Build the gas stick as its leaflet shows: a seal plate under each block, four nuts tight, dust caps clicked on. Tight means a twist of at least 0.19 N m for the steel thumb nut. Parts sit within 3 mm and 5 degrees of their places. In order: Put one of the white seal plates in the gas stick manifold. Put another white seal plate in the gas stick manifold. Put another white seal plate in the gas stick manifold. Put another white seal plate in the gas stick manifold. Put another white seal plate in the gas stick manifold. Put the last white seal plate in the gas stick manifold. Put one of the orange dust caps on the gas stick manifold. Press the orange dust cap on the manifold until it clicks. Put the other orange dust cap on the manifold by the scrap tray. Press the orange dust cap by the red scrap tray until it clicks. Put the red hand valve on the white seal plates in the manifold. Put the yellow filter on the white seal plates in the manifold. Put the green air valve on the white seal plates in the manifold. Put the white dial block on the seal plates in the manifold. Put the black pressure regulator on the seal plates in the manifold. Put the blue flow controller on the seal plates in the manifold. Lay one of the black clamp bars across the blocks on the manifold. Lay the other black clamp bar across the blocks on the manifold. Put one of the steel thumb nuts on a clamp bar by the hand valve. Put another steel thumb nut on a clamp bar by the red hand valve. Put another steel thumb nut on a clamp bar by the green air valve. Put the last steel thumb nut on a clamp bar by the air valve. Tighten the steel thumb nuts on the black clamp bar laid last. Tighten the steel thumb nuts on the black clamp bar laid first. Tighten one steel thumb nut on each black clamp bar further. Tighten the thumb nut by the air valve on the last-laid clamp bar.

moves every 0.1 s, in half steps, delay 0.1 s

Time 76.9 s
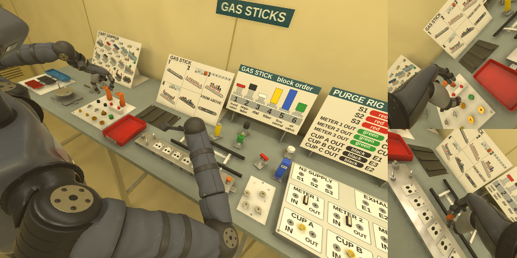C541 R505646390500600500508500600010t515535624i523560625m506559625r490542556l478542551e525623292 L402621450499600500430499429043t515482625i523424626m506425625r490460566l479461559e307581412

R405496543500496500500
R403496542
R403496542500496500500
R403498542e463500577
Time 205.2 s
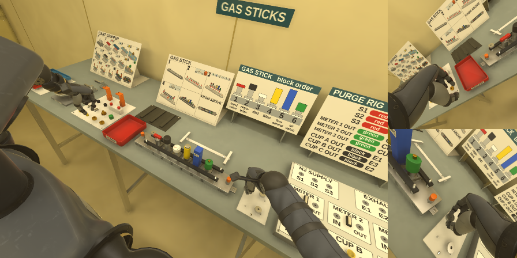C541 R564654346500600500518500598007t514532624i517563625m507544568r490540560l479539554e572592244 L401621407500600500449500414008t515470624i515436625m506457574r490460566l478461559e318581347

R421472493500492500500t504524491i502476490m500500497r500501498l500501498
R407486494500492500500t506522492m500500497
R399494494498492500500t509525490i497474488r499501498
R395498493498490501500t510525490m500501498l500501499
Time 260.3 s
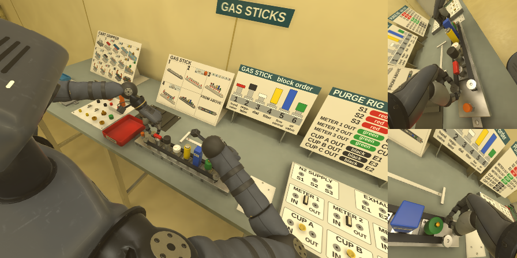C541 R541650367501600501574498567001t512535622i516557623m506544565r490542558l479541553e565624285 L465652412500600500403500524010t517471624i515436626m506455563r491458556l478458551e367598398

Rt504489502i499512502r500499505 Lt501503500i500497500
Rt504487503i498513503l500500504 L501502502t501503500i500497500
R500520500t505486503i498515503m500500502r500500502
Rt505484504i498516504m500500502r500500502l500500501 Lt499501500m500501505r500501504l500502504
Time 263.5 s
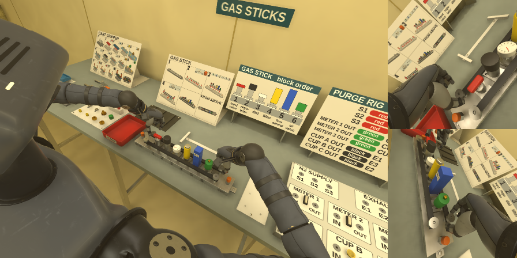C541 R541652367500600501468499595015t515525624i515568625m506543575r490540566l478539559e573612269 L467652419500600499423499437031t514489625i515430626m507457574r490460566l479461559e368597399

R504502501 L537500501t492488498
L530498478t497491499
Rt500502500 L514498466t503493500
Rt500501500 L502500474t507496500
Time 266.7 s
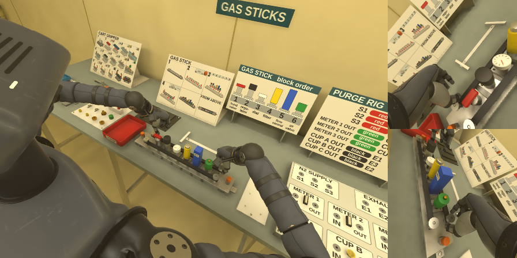C541 R541653367499600500468499595015t515525624i515568625m506543575r490540566l478539559e573612269 L474649415500600500422500437015t518474624i515431626m507457574r490460566l479461559e374596401

L475490494500460500500t497500500
L461496491500436500500
L455498489500426500500
R500500500500486500500 L461506491500438500500
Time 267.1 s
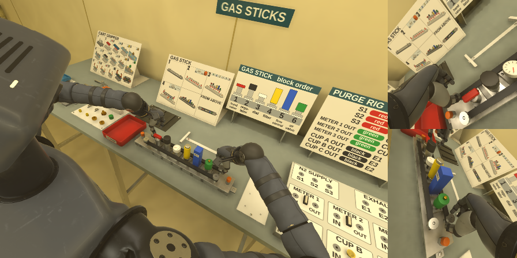C541 R541653367499600500468499595015t515525624i515568625m506543575r490540566l478539559e573612269 L468648413500600500448500415015t515475624i515432626m507457574r490460566l479461559e374597401

R500500500498454500500 L481524495500466500500e512510501
R500498500500440500500t500505500i500495500 L494532499t500495500i500506500
R500500502502462500500 L500520502
Rt500505500i500495500 Lt500495500i500506500
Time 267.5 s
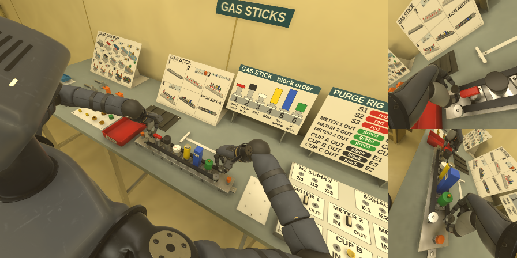C541 R541653367500600500440500580012t515527625i515565625m506543575r490540566l478539559e573612272 L465652413500600499468500405011t515472625i515435626m507457574r490460566l479461559e375600401

R498498500500498500500t500503499 Lt500495499i500505499
Rt502517495i503485495m500500498r500500499l501500499 Lt502480493i504520492m500500498r500500498l500500498
Rt504531487i506471487m500500497r500500497l501500497 Lt503468486i506533484m500500497r500500497
R500500500500514500500t505537483i507467483m500500497 L500500500500514500500t503471488i505529487m500500497l501500497
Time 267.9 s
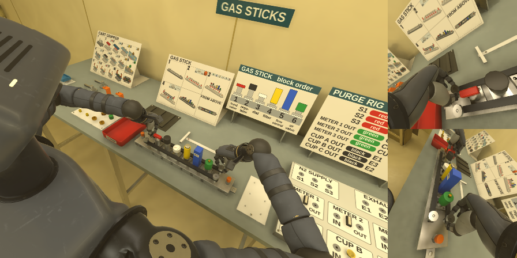C541 R541653367500600500439500579009t515529624i516562625m506543574r490540565l479539559e573612272 L465652413500600500468500405008t515470624i516437625m507456573r490460565l479461558e376600401

R500500500500550500500m500500497r500500497 L500500498500548500500t504469487i504530486m500500497r500500497
R500500500500578500500t505537483i507467483m500500497r500500497l501500498e499506477 L500500498500578500500t504469487m500500497r500500497l501499498
R498500500500588500500t503529488i505474488m500500497l501500498 L499500498500588500500t504470488m500500497l501499498
R500500500500588500500t503528489i505475489m500500497r500500497l500500498 L500500498500588500500t502473490i504528488m500500497r500500497l500500498e458468488
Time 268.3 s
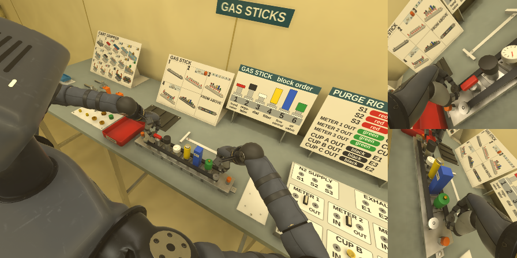C541 R541653367500600500476500597008t515530624i515562625m507544570r490540561l479539555e573613269 L464653413499600500433499426007t517469624i516437625m507456569r491460561l479460556e368598398

R500500500500584500500m500500497r500501497l500500498 L500500498498584500500t500476491i504526489m500500497l500500498
R500500500500578498500t504527490m500500497l500500498 L500500498499578498500t497478492i504524490m500500497r499500497l500500498
R500500500500574498500t504525491i504477491m500500497r500501498l500501498 L500500498499574498500t495481493i504522491m500500497l500499498
R500500500498572500500t504524491i504478491m500500497r500501498 L499500496498574500500t494482494i504521492m500500497r500499498l500499498
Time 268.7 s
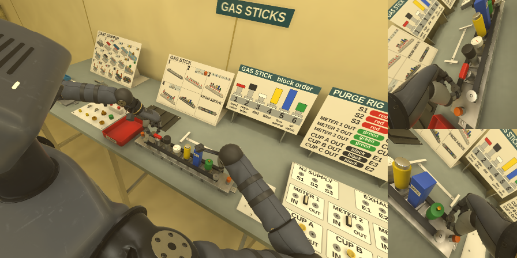C541 R541653367500600501543499591008t514530624i515562625m507544566r490541558l479540553e570619275 L464652413500600500401500484007t521468624i517437626m507456565r490460558l479460553e363593397

R500502500498572500500t504524492i504479492l500501499 L501502496500574500500t493483494m500499498
R498500500498558500500t504523492m500501498r500501499l500501499 L500500498500558500500t492482493i504523491l500499499
R499500498498528500500r500501499 L498500500500530500500t492480493i504525490r499499499
Lt493477491i504526489
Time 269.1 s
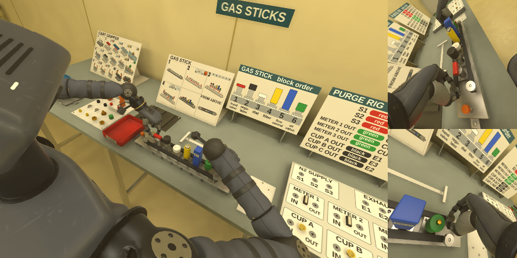C541 R541653367500600501574500567008t514530624i517563625m507545563r490542557l478541551e566624284 L465653412500600500403500524006t521468624i515438625m507455563r490459557l478458551e367595398

Rt504519494i502481493r499501499l500501499 Lt494475490i506528488r499498499
Rt503517495i501483494r499501499 Lt493475490i505528487
Rt501509498i500491497r500501500 Lt496487496i501514495r500499500
Rt499500500i501500500r501499501l500499501 Lt501500500i500499500r500501500
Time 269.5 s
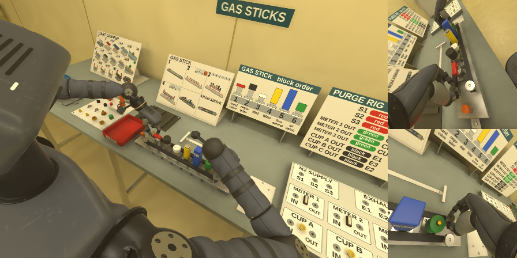C541 R541653367500600501574500567009t516530624i515563625m507545563r490543556l478542551e566624284 L465653411500600499403500524006t520468624i516439625m507455563r490457556l478458551e367595398

Rt499499500i501501500 Lt501502500i499498500
Rt499497500i501502500 Lt500503500i500497500r500501500
Rt500496500i501502500 Lt499503500i500498500
hold
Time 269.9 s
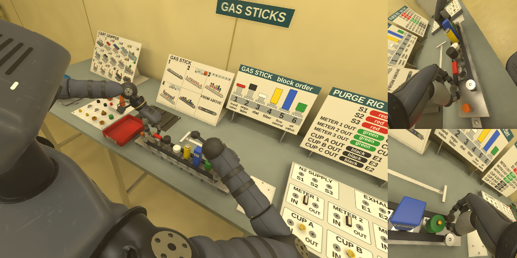C541 R541653367500600500574500567013t515527624i516566626m507545563r491541557l478541552e566624284 L465653412500600500403500524011t522471624i515434625m507455563r490458556l478458551e367595398

Lt499502500i500499500
R500500500i499501500m500499505r500499502l500500502 Lt499501500
R500500500500484500500m500499506r500499506l501500503 L500500500500482500500
R500500500500454500500m499500507l501499503 L500500500500452500500t500499500
R500498498500432500500i499500500m499500506l501498505e524468444 L499500498500432500500t499500500m500500501r500500501l500500501
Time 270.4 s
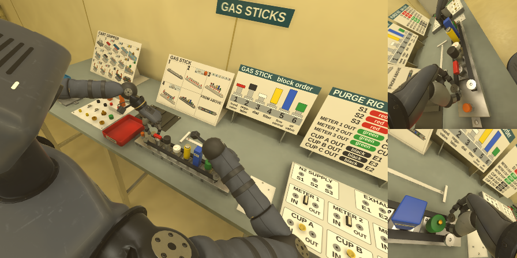C541 R541653367500600500567500574015t515526624i516568626m507544568r491540561l478541554e568622281 L465653413500600500401500514013t521472624i516434625m507455563r490458556l478458551e365594398

R500498498502426500500m500500502r499500502 L499500498500428500500e482506489
R500498500502426500500m500500502r499500502l500499504 L500498498500428500500e490530491
R500500500500424500500m500500502 L500502500500424500500e499546494
R500498502500420502500r500500502e517464473 L501500502500418500500e517560496
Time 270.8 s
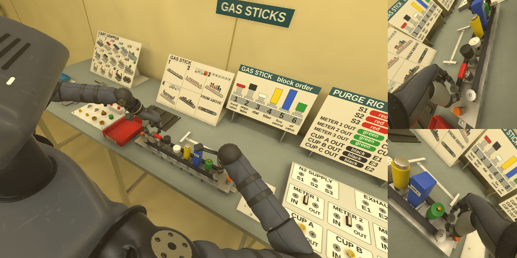C541 R541653367501600499518500598015t515525624i515568626m506544572r490540564l478539559e572615271 L464653412499600499408499461013t520472624i515433625m507455564r490458557l478458552e363599396

R500498500501414502500m500500502r500500502 L501498502502414500500
R502498500501412502500 L500498500502412500500
R502498500501414502500t500502500i500498500 L500498500502414500500t495501501i499502500m500501506r500501505l501502504
R500498502501440502500t500505500i500494500 L502500500500438500500t495497501i500505500m499501510r500501509l501503508
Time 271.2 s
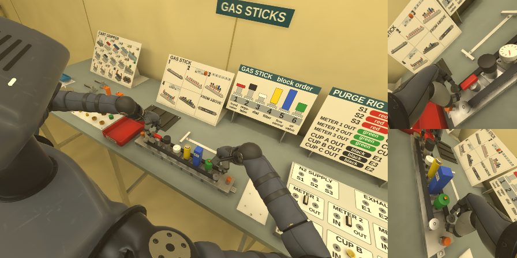C541 R541653367500600499456501590015t515525624i515568626m506544574r490540566l478539559e574611271 L464652412501600500450500414013t520472624i515433625m507455564r490459557l478458552e372608397

R500500502502474500500t500505500 Li500505500r500501508l501502507
Rt500502499i500498499 L498500500500494502500t499496499
Rt501513496i502489496m500500499r500500498l501500499 Lt502481494i503517494m500500499r500500499l500500499
R500500500t503525491i504477490m500500497r500500497l501500497 Lt503469487i506530486m500500497r500500497l501500497
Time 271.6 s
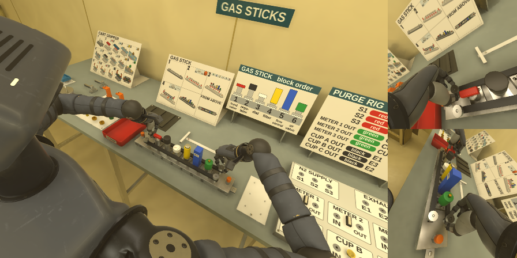C541 R541653367500600501439500579012t515527625i515564626m506544574r490540566l478539559e573611272 L465652412501600500468500405010t515471625i515436626m506456574r490460566l479461560e375609398

Rt504536484i506467483 Li506531485
R500498500500528500500t505541480i507464479m500500497r500500497l501500497 L500500500500528500500t503470488i506530487m500500497r500500497l501499497
R500500500498564500500i507463479m500500497r500500497l501501497 L500500500500564500500i505529487m500500497r500500497
R498500500500584500500t506541480i507463479m500500497e498510481 L498500500500584500500t502471488i505528488m500500497l500500498
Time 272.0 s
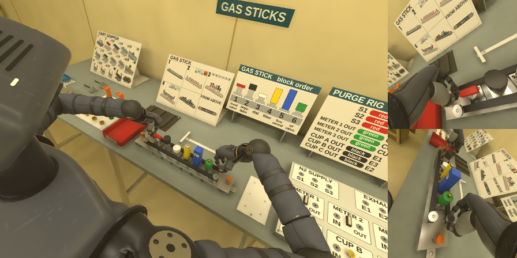C541 R541653367500600500452500588008t515530624i516561624m506544571r490540562l479539556e574611270 L465652412500600500454500411007t517469624i515438625m506456570r490460562l479460556e370607397

R500500500500588500500t507540480m500500497r500500497l500500498 L500500500500588500500t499474490i505526489m500500497r500500497l500500498
R500500500500588500500t508537482i506466482m500500497l500500498 L503500497500588500500t494478491i504524490m500500497l500500498e463470491
R500500500500586500500t508534484i506468484m500500497r500501497l500500498 L501502496499586498500t490480493i504523491m500500497r500499497l500499498
R500500500500584498500t507533486i505470486m500500497l500501498 L501502496499586498500t489481493i504523491m500500497l500499498
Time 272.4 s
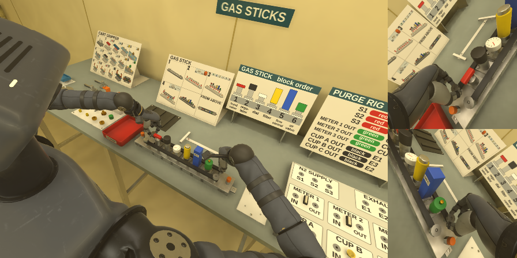C541 R541653367500600500515500599008t513530624i516561624m506544567r490540559l479540553e572615272 L465652412499600500410499457006t523467624i516437625m506456566r490460559l479460553e363602395

R500500500500582498500t506530488i505471487m500500497r500501498 L497500505500582500500r500499498
R498500501498582500500t504528489i505472488m500501498r500501498l500501499 L496500507500582500500i504523491m500499498r500499499l500499499
R498500501498564500500t503526490i504473489m500501498l500501499 L495500511500564498500t491483494r500499499l500499499
R498500501498532500500t503524491i505475489r500501499 L497500514500530498500t496482493i504519492e515496508
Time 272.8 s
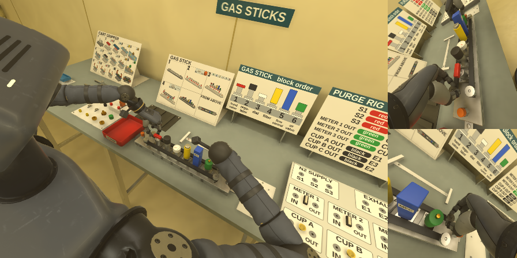C541 R541653367500600501569500573008t516531624i516563625m507545563r490541557l478541551e567622283 L465653411500600499401500517001t523464623i516441624m506456563r490459557l478459552e366602397

Rt503523491i503476490r499502499 L497498514502508500500t494484494i503518493r499499499e503494503
Rt504522492i503477491 Lt494486495i503516494r499499499e500500500
Lt492489496i501515494
R498500501t502521493 Lt492491497i502513495
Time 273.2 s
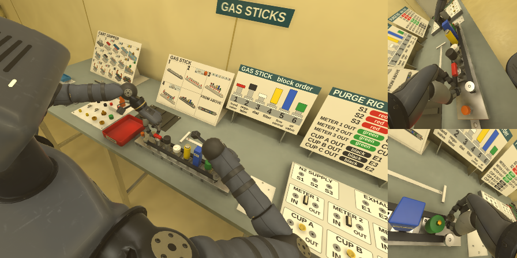C541 R541653367500600501575499567008t516531624i518563625m507545562r490543556l478541551e566622284 L465653411500600499403501524000t525462622i516441625m506455563r490458556l478458551e367602397

Rt501511497i500488496 Lt494493498i502512496m500500501r500500501
Rt500501500i501500500 Lt492501500i501504499m500502503r500500503l501502502
Rt500499500i501502500 Lt491509501i500495500m500500506r500502508l501502506
Rt500498500i501502500 Lt491512502i499492501m500501507l501502508
Rt500497500i500502500 Lt489513502i499492501r500501503
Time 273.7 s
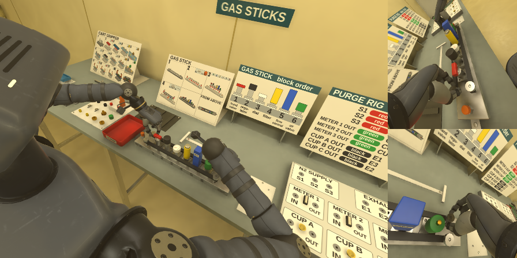C541 R541653367500600500574500567011t516529624i518565626m507545562r490543556l478541551e567622284 L465653411500600499403501524003t525465623i516438625m506456567r490459561l479460555e367602397

Lt489509500i498494500m500500502r500500502
Rm500500501r500499501l500500501 Lt495503500i499498500m500500502r500500502
R500500498i499501500m500499505r500498504l500499504 Lt500499500i500501500m500500502
R500500498500480500500t499499500i498501500m500499506r500499503l500499503 L499490498m500500502r500500502
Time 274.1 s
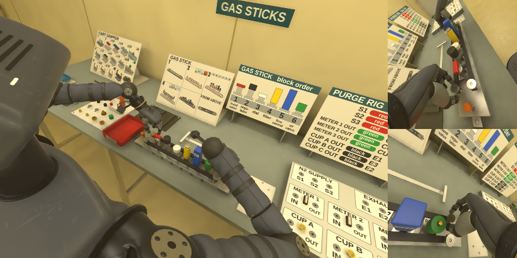C541 R541653367500600500574500567014t516527624i518567626m507545563r490543556l478541551e567622284 L465653413500600500403500524018t513477624i515431625m506456571r490460564l479461559e367602397

R500500500500446500500m500500506r500499506l501498505 L498474500t502498500m500500502
R500500500500418500500m500500506l501500503 L499470498500482500500m500500502
R500500498500402500500i499500500m500500505r500500502l500500503 L496482491500450502500
R501498496500400500500m500499504r500500502l500500502e525452446 L493496488500430500500
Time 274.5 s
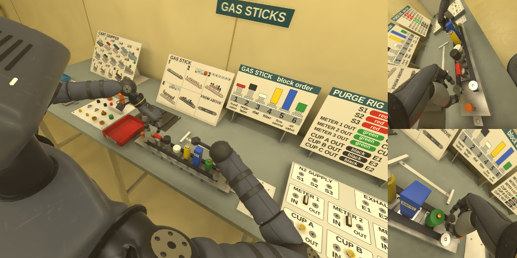C541 R541653367500600499546500589015t515526624i516568626m507544570r490541562l478540556e570619276 L464648412500600500402500519015t515475625i515432626m507457573r490460566l479461559e366600397

R500496498501406502500m500500502r500500502 L493500488500428498500
R500496502501414502500 L494500490500430500500e487508493
R501498502501444502500r500500502l501500501e505482497 L494500490500426502500e500520498
Rl501500501 L495500488500420500500e514518503
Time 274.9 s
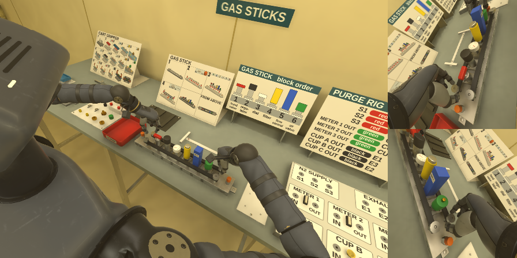C541 R541653367500600500472501596015t515526624i515568626m507544574r490541564l478540558e574610269 L463648410499600500408499461015t515475624i515432626m507457574r490460566l479461559e360601394

R500500500502496500500 L493500488500416500500
Rr500499501 L493500488500414500500
L493500488500414500500
L493500488500416502500e575516522
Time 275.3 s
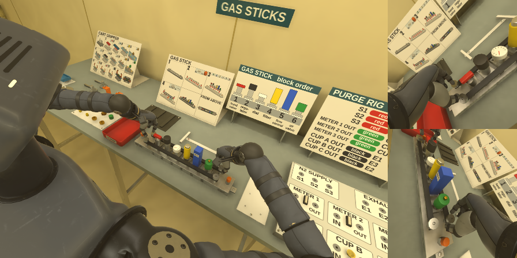C541 R541652367500600501468500595015t515526624i515568626m507544574r490540566l479539559e574610269 L461648407501600499449500414015t515475624i515432626m507457574r490460566l479461559e369605397

L493500488500416502500e581512522
L493500486500416502500e584512518
L493502486499418504500e584488520
L495500486499422504500e580432528
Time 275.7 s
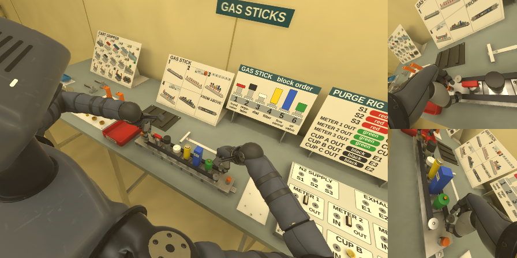C541 R541653367500600500468500595015t515526624i515568626m507544574r490540566l479539559e574610269 L460648404502600499509499400015t515475624i515432626m507457574r490460566l479461559e386606401

L493500488499420504500e576394527
L490498489499418504500e572400516
R500500498500474500500 L494510492500440502500e550436506
R500498498498440500500t500501500i500497499 L497528497500474502500t501498500i500503500e529472501
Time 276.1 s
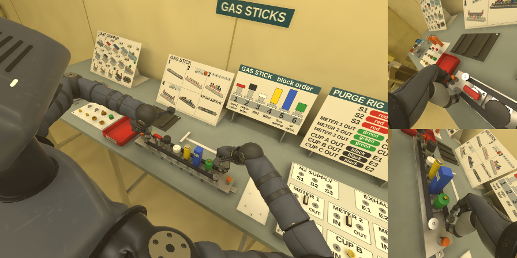C541 R541653367500600500466500594015t515526624i515568626m507544574r490540566l479539559e574610270 L458648402501600501562500422015t515475624i515432626m507457574r490460566l479461559e400588405

R498498501500446500500t500504500i500494500 L498526501t500495500i500506500e515488499
R497498503501476502500 L498512501t500495500i500506500e502494500
R498500500500494500500t500499500i500496500 Lt500499500
Rt500507498i501494498r500500499 L499500498t501487496i502513495m500500499r500500499l500500499
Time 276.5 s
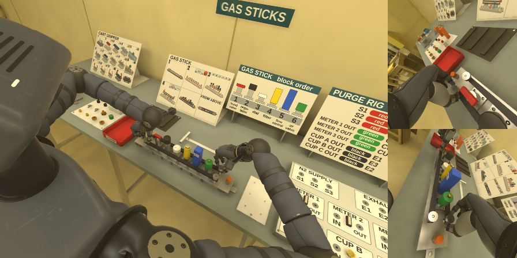C541 R541652367499600500440499580012t515527625i515563626m507544574r490540566l479539559e574610272 L458652402501600501567500426011t515472625i515437626m507457574r490460566l479461559e401586405

R500500500500500500500t502523493i504480492m500500497r500500497l500500498 Lt502474490i504525489m500500497r500500497l500500497
Rt503528490i505475489 Lt503470488i506529486
R500500500500528500500t502519494i502484493m500500497r500500497l501500497 L500498500500526500500t503468487i506530486m500500497r500500497e494472499
R500500500500564500500t503520494i503483494m500500497r500500497 L500498500500562500500t503466485i506532484m500500497r500500497l501499498e471456499
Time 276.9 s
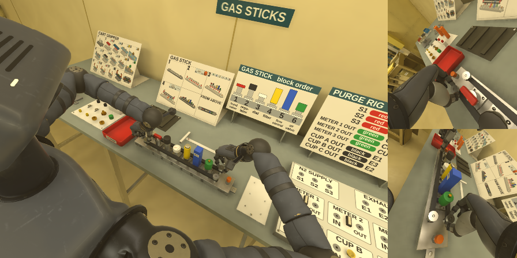C541 R541653367500600500441500581009t515529624i515561625m507544571r490540564l478540557e574610271 L458653402500600500565500424008t516470624i515438625m507457571r490460563l479461557e401584405

R500500498500584500500t502520494i503483494m500500497l501501498e497510479 L500500500500584500500m500500497l501499498
R500500500500588500500t502522493i503480492m500500497r500500497l500500498 L500500500498588500500t503469486i506530485m500500497r500500497l501499498
R498500500500590500500t503526490i504473488m500500497l500500498 L500500500498590500500t503472488i504527487m500500497r500499497l500500498
R500500500500594498500t504529489i506471487m500500497r500501497l500500498 L498500500500594500500t503474490i504526489m500500497l500500498
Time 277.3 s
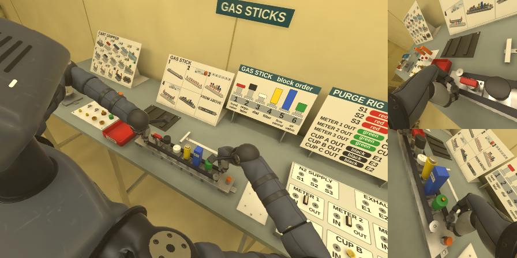C541 R541653367499600500499500600009t515530624i515562625m507544568r490540561l479540555e573613270 L458653402500600499509499400007t515470624i516438625m507457568r490460560l479460555e387579404

R500500500500598498500t505531487i506468485m500500497r500501497l500501498 L498500500500596500500t503475490i504525489m500500497r500499497l500500498
R500500500500600500500t506534485i506466483m500500497l500501498 L498500500500598498500t503475491m500500497l500499498e400494470
R500500500498584500500t506535484i507466482r500501498l500501498 L498500500500584498500t501476491i504524490m500499498r500499498
R498500500499546498500t506533486i506468484m500501498 L500500498500546498500l500499499
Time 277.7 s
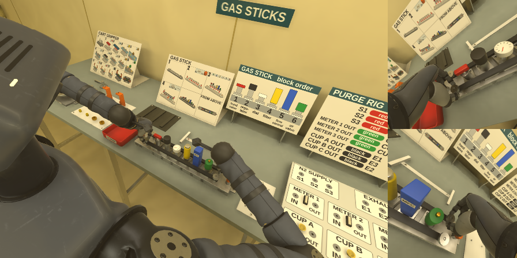C541 R541653367499600501565500576008t514530624i516562625m507544564r490541557l478541552e568620282 L458652402499600500441500419008t517470624i518438625m507456564r490459557l478459552e367577399

Rt506531487i505470486r500501499l500501499 L500500498
R500500498498502500500t507529488i505472487r500502499 Lt500475491i502526489m500499499r500499499
Rt506527490i504474489
Rt503517495i502484494r500501500 L500500498498500500500t500484495i501517494
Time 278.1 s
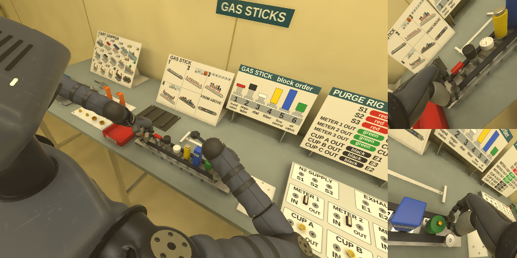C541 R541653367500600501574499567009t514530624i516562625m507545563r490542556l478542551e567621284 L458652402500600501432500427008t517470624i518438625m507455563r490458556l478458551e366577398

Rt500503499i500497499r500499500 Lt500497500i498504499m500501501r500501500
Rt499499500i499501500 Lt500501500i498499500
Rt499498500i499502500r500499500 Lt501502500i499498500
Rt500497500i500503500 Lt501503499i499497499
